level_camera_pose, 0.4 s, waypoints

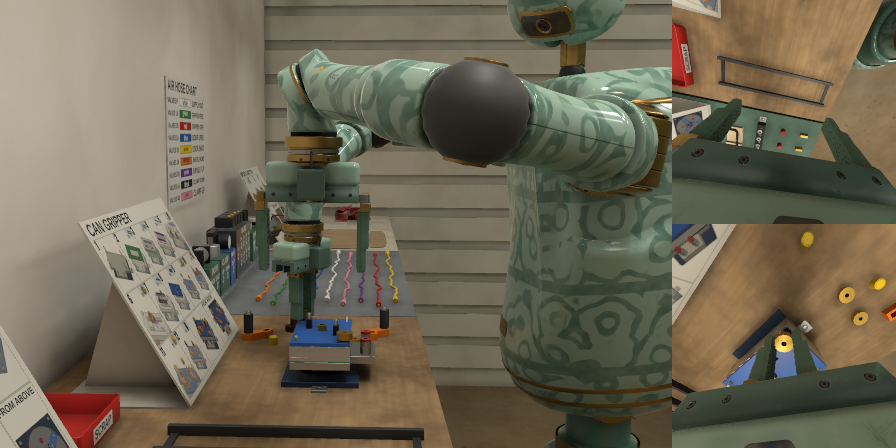R -56 295 1224, -1 100 0, 54 0 84, 22. L -29 152 891, -1 100 -1, 100 1 -5, 108. Base. Camera 384, 0 12 99, 100 0 0
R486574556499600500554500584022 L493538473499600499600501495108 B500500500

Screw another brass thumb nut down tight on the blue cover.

R486574556499600499599501513000 L493538473499600499600501496108
